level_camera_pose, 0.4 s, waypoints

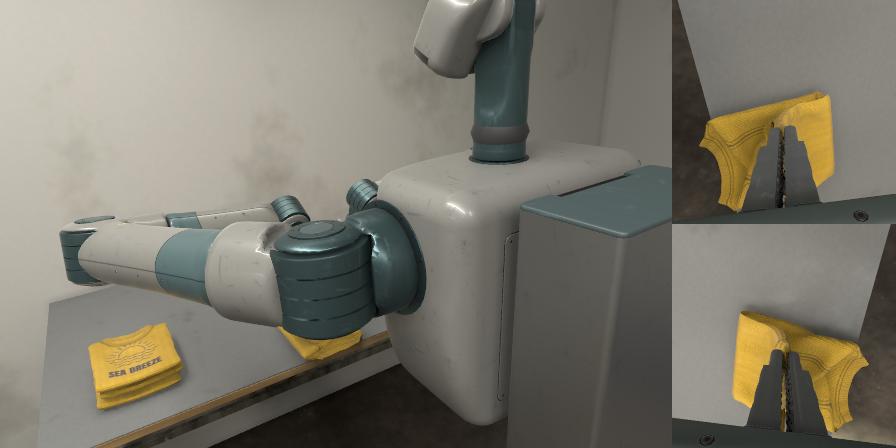R -21 534 1031, -25 92 30, 44 39 -81, 5. L -149 534 962, -12 92 37, -45 -38 81, 4. Base. Camera 665, -3 34 94, 100 8 0
R495634508475592530544539419005 L463633490488592537455462581004 B500500500

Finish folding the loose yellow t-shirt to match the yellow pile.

R501646497451567556533574441007 L468646479480567572468426559001
